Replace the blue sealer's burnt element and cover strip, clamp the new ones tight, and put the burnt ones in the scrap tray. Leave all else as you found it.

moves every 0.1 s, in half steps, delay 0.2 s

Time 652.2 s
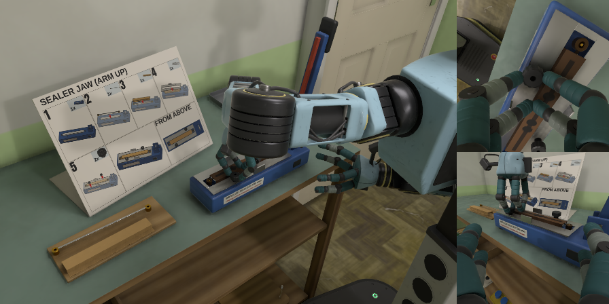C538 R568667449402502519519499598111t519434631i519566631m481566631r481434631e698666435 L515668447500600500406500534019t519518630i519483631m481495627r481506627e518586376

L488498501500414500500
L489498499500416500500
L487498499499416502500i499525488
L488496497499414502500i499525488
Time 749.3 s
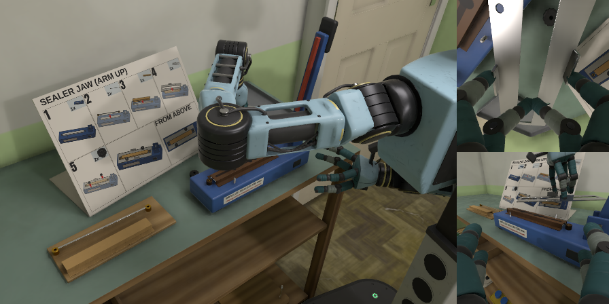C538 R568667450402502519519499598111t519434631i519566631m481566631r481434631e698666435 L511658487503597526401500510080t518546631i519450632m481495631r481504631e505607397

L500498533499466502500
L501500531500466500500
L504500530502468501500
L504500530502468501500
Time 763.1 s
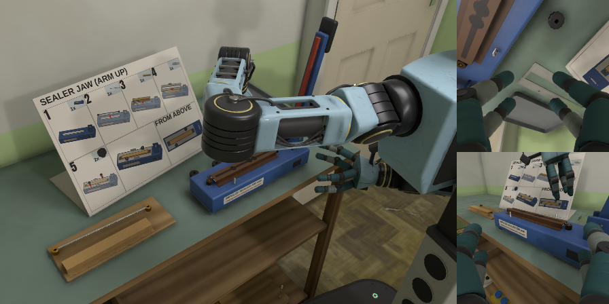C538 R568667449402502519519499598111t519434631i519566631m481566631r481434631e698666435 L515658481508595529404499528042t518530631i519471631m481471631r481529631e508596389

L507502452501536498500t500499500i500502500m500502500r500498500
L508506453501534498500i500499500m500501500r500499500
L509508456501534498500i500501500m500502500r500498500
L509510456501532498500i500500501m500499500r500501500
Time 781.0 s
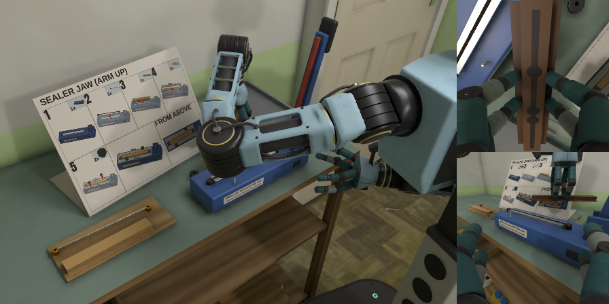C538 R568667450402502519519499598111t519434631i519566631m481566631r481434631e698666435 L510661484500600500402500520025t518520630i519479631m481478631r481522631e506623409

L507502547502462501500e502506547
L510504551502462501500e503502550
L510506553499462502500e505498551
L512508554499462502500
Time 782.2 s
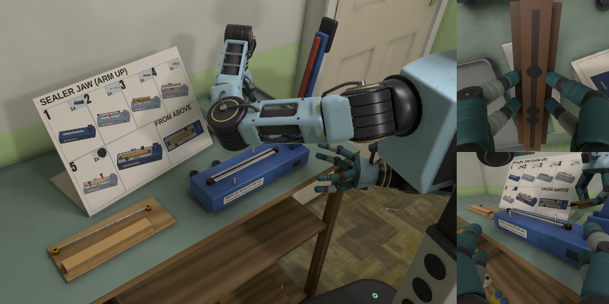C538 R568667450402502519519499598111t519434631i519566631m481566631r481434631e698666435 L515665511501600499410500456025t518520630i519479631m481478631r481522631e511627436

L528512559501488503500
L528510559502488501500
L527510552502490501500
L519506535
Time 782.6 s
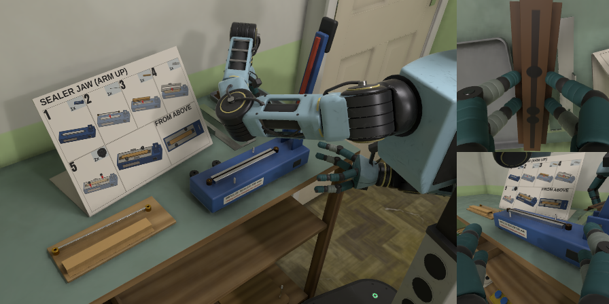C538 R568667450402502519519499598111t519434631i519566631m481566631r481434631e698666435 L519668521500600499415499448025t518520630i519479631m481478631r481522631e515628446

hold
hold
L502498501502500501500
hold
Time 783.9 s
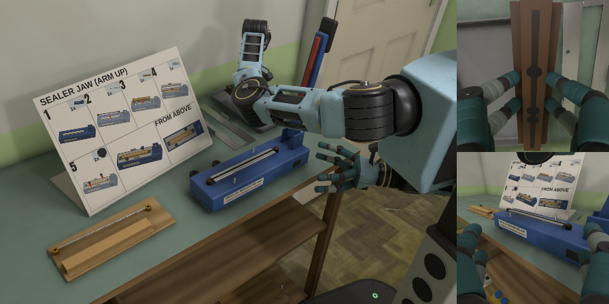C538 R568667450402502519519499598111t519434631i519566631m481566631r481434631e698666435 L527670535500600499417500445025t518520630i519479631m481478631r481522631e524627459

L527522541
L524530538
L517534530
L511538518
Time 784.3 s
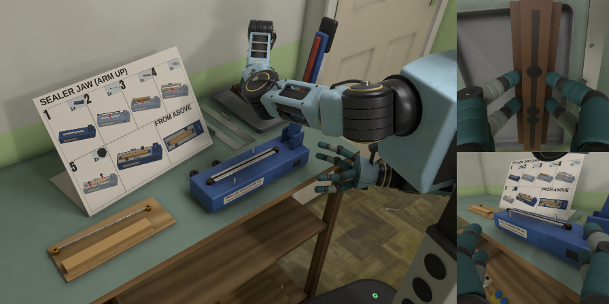C538 R568667450402502519519499598111t519434631i519566631m481566631r481434631e698666435 L532674542500600499417500445025t518520630i519479631m481478631r481522631e531626465

L503540508
L501538503
L498526499
L501514498
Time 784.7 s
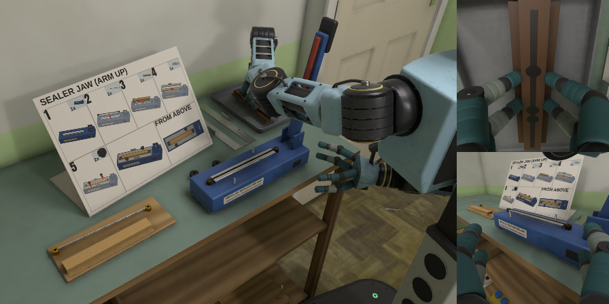C538 R568667450402502519519499598111t519434631i519566631m481566631r481434631e698666435 L533680545500600499417500445022t518520630i519481630m481481630r481520631e536626469

hold
Lt500493498m500511497
hold
hold
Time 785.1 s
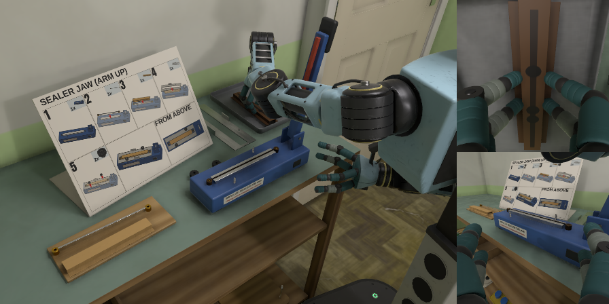C538 R568667450402502519519499598111t519434631i519566631m481566631r481434631e698666435 L533683545500600500417500445022t518520630i519481630m481481630r481520631e536627469

hold
L503500499
L503502499
L503504499
L501504498
L501504498
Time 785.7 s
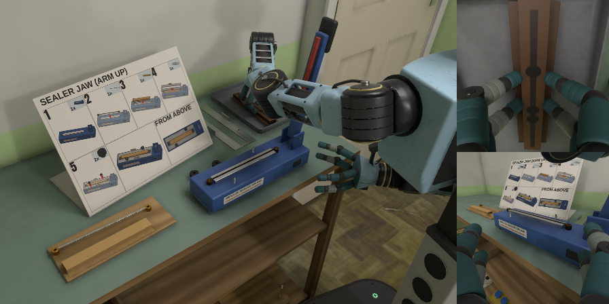C538 R568667450402502519519499598111t519434631i519566631m481566631r481434631e698666435 L533683545500600500417500445022t518520630i519481630m481481630r481520631e536627469

L501504498
L503504497
L503504497
L501504498
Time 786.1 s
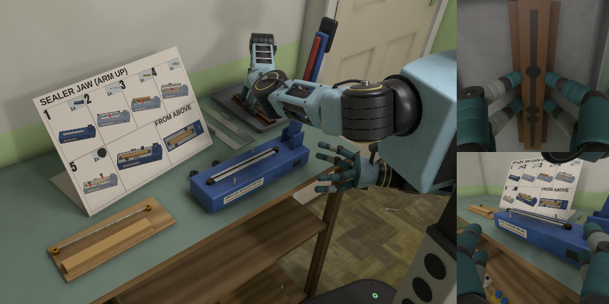C538 R568667450402502519519499598111t519434631i519566631m481566631r481434631e698666435 L533684545500600500416500445022t518520630i519481630m481481630r481520631e537627469

L501498498
hold
hold
hold
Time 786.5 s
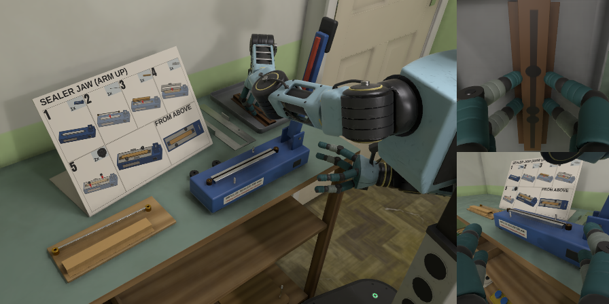C538 R568667450402502519519499598111t519434631i519566631m481566631r481434631e698666435 L533685545500600500417500445022t518520630i519481630m481481630r481520631e537628469

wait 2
Li500511497r500490497
Lt500497499i500505498m500505498r500495498
Lt500501500i500499500m500499500r500501500
Lt500502500i500498500m500498500r500502500
Lt500504500i500496500m500496500r500504500
Lt500504500i500496500m500496500r500504500
Li500496500m500496500r500504500
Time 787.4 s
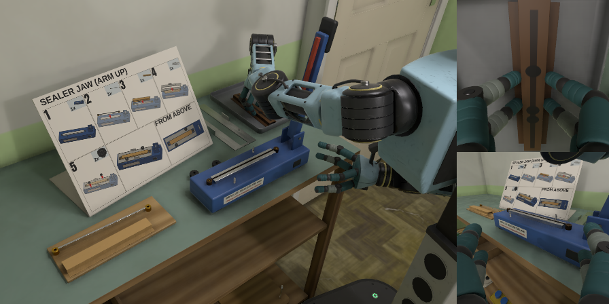C538 R568667450402502519519499598111t519434631i519566631m481566631r481434631e698666435 L533685545500600500417500445025t518521630i519479631m481480630r481521631e537628469

Lt500503500i500496500m500496500r500503500
hold
L503492499r500502500
L501484498t500501500
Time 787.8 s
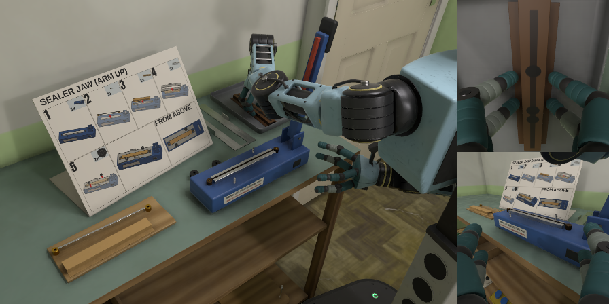C538 R568667450402502519519499598111t519434631i519566631m481566631r481434631e698666435 L533685545500600500417500445034t518525630i519475631m481475631r481525631e537628469

L501472498
L501462498t500501500
L503464499t500500501
hold
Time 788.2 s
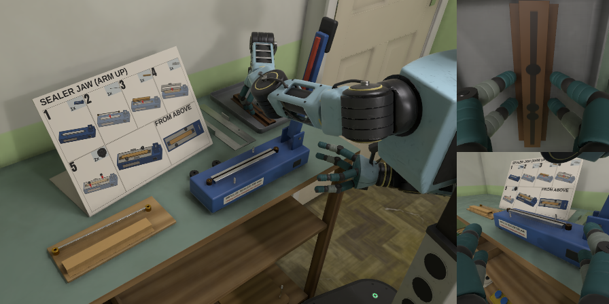C538 R568667450402502519519499598111t519434631i519566631m481566631r481434631e698666435 L533683545500600500417500445037t518527630i519473631m481474631r481527631e536627469

hold
hold
hold
L493484481
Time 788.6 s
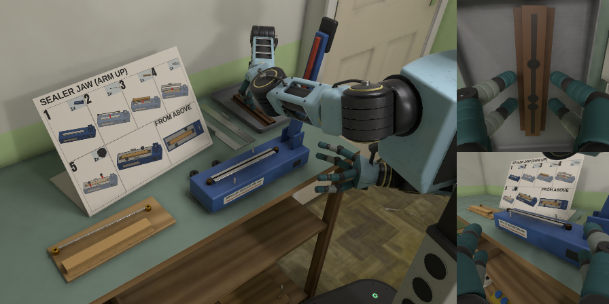C538 R568667450402502519519499598111t519434631i519566631m481566631r481434631e698666435 L533678545500600500417500445037t518527631i519473631m481473631r481527631e535626469

L482470467
L475460455
L473458450500502500500
L472458447
L469460444500504500500
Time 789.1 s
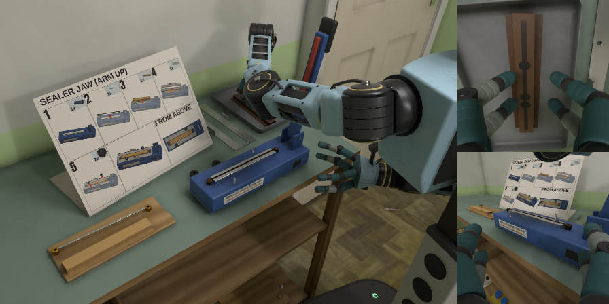C538 R568667450402502519519499598111t519434631i519566631m481566631r481434631e698666435 L530674540500600500416500445037t518527631i519473631m481473631r481527631e528626463

L467464438498506499500
L466468436498510499500
L465470429498514499500
L466472422500516500500e449486430
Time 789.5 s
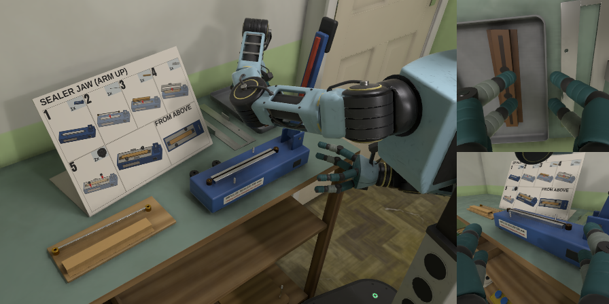C538 R568667450402502519519499598111t519434631i519566631m481566631r481434631e698666435 L526668532499600501415500447037t518527631i519473631m481473631r481527631e522627457

L466474416498518499500
L469476415498520499500
L473480417498522499500
L479482422498524499500
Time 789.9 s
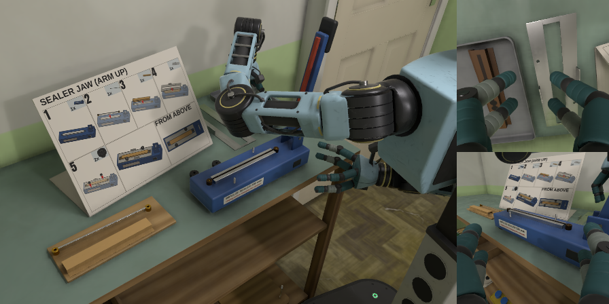C538 R568667450402502519519499598111t519434631i519566631m481566631r481434631e698666435 L519663520499600501411500454037t518527631i519473631m481473631r481527631e514625445

L484488426498530499500
L488490431498534499500
L492494432498538499500
L493494435498540499500
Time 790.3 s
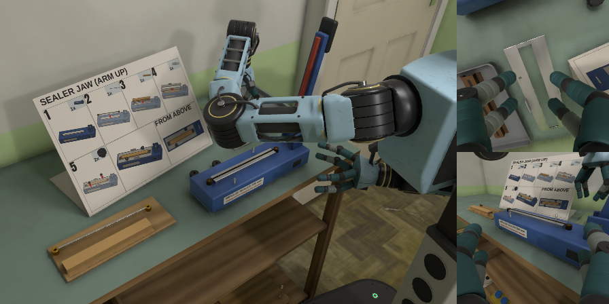C538 R568667450402502519519499598111t519434631i519566631m481566631r481434631e698666435 L515661506499600501406500467037t518527631i519473631m481473631r481527631e508623432

L492494437498540499500
L493494439498540499500t500503499i500497500m500497500r500503500
L497494441498538499500t500503499
L497494444498538499500t500506500i500494500m500494500r500506500
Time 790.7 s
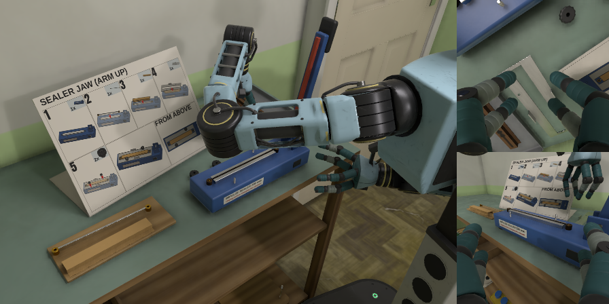C538 R568667450402502519519499598111t519434631i519566631m481566631r481434631e698666435 L513660495499600501401499489037t518527631i519473631m481473631r481527631e505620421

L497494444498538499500t500505500i500494500m500494500r500506500
L498494446498540499500t500506500i500494500m500494500r500506500
L502496448500538500500t500507500i500493500m500493500r500507500
L505496452500538500500i500494500
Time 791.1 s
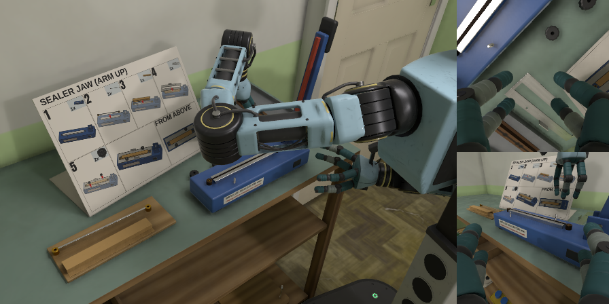C538 R568667450402502519519499598111t519434631i519566631m481566631r481434631e698666435 L512659486500600501401500512047t518532631i519469631m481469631r481532631e504616410

L509498451498536499500t500508500i500491500m500491500r500508500
L510498454498536499500t500505500i500494500m500494500
L510500454498536499500t500508500i500491500m500490500r500509500
L511500457500536500500t500504500i500495500m500495500r500505500
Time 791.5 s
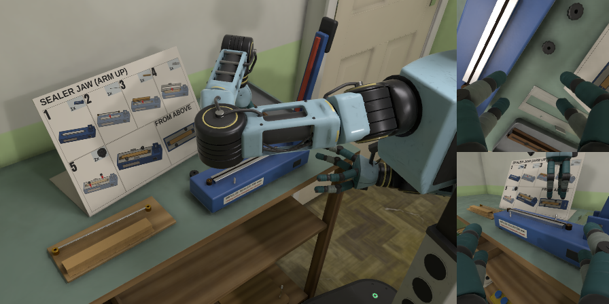C538 R568667449402502519519499598111t519434631i519566631m481566631r481434631e698666435 L512659477500600501406499534062t518539631i519461631m481462631r481539631e504610401

L514502456500534500500t500509500i500490500m500490500r500510500
L516502457500534500500t500505500i500495500m500495500r500505500
L518502457498532499500t500510500i500490500m500490500r500510500
L519502460498532499500t500504500i500495500m500495500r500505500
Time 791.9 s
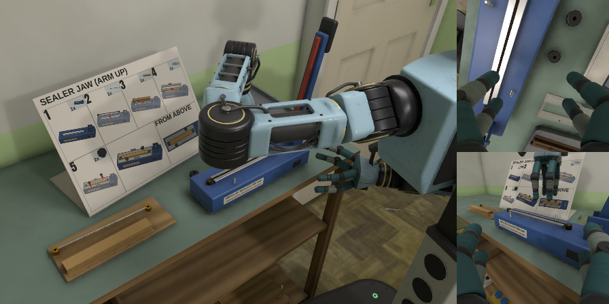C538 R568667449402502519519499598111t519434631i519566631m481566631r481434631e698666435 L514659470500600501415499553077t518547631i519453631m481453631r481547631e506604393

L520504463498530499500t500510500i500489500m500489500r500511500
L519506465500528500500t500505500i500494500m500495500r500506500
L518506466500526500500t500510500i500489500m500489500r500511500
L517504468500524500500i500493500r500507500
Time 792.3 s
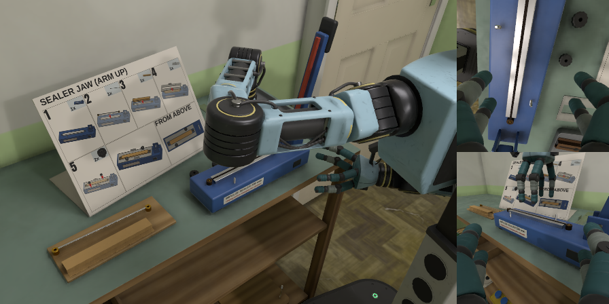C538 R568667449402502519519499598111t519434631i519566631m481566631r481434631e698666435 L517660463500600500427500568095t518556631i519445631m481445631r481555631e509597387

L514502480500518500500
Lm500498500
L503500497
hold
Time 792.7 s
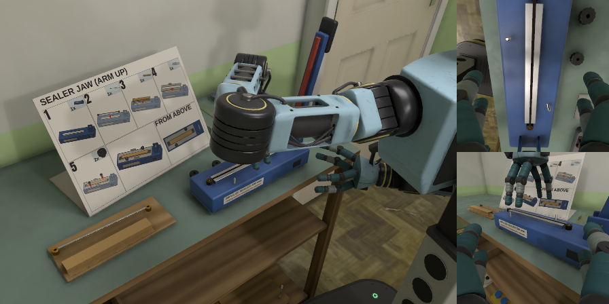C538 R568667449402502519519499598111t519434631i519566631m481566631r481434631e698666435 L519661457500600501437499578112t518566631i519434631m481434631r481565631e512592382

hold
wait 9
L503502499t500495500i500505500m500505500r500495500
L502506501t500489500i500511500m500511500r500489500
L502510501t500488500i500512500m500512500r500488500
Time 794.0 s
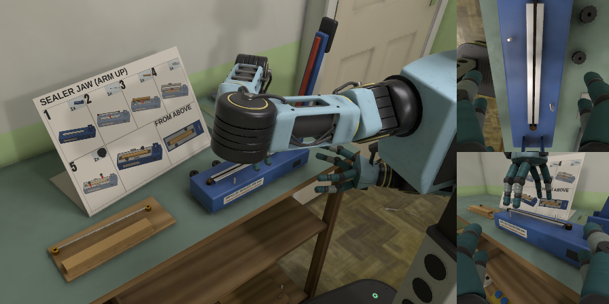C538 R568667449402502519519499598111t519434631i519566631m481566631r481434631e698666435 L520661457500600501439500579112t518566631i519434631m481434631r481566631e512592382

L502514501t500489500i500511500m500511500r500489500
L502514501t500489500i500511500m500511500r500489500
L502516501t500489496i500511498m500511498r500489498
L502516501t500489490i500511493m500511493r500489493
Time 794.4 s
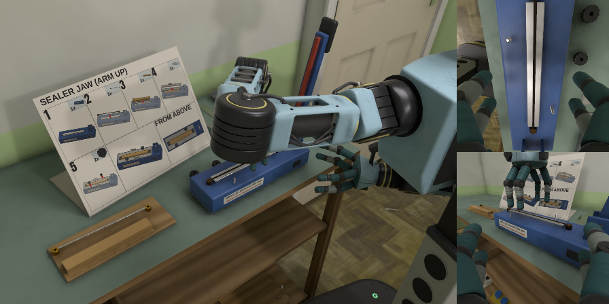C538 R568667449402502519519499598111t519434631i519566631m481566631r481434631e698666435 L520663457500600500439500579088t518552631i519447631m481447631r481553631e512592383

L502516501t500484484i500513487m500513487r500488487
L502516501t500485484i500516483m500516483r500484483
L502516501t501488488i500513485m500514485r500486485
L502514501t500491492i500510489m500510489r500490489
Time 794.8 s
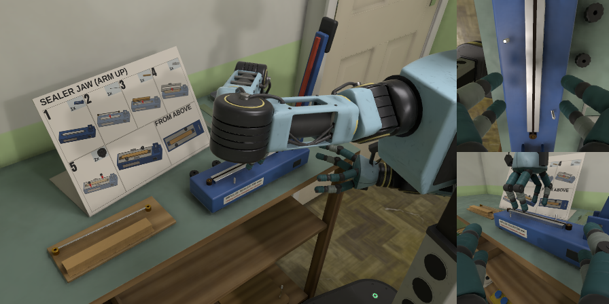C538 R568667449402502519519499598111t519434631i519566631m481566631r481434631e698666435 L520666457500600500439500579056t518534619i519462623m481462623r481539623e512593383

L503512499t500492496i500508493m500509493r500492493
Lt500490498i500509496m500508496r500492496
Lt500495499i500510498m500510498r500490498
L502500501t500495500i500506499m500505499r500494499
